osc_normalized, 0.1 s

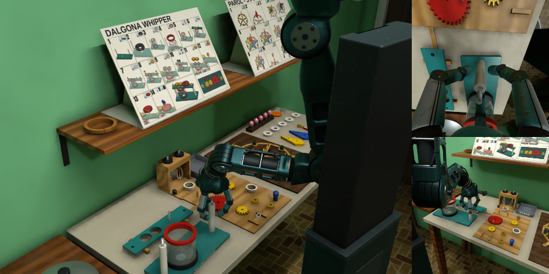R 296 86 888, 3 -1 -100, -97 26 -3, 35, tips 0 -26 153, 22 13 153, -22 13 152. Base. Camera -525 797 1698, 68 -57 -45, -64 -77 0

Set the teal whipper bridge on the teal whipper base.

[0.000, 0.000, 0.000, 0.000, 0.000, 0.000, 0.46, 0.000, 0.000, 0.000, 0.000, 0.000, 0.000, 0.000, 0.000, 0.000, 0.000, 0.000, 0.000]
